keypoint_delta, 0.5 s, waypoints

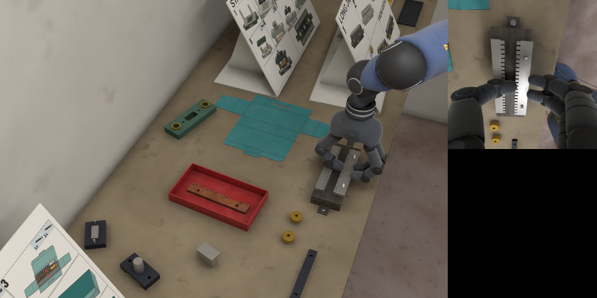R 274 950 913, 0 100 -1, 92 0 -40, 18, tips 0 -21 159, 15 19 161, -15 19 161. Base. Camera 987, -1 69 72, 100 1 0

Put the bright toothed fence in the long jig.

R500503500513499493485499505t500515490i500488494m500488494 B500500500
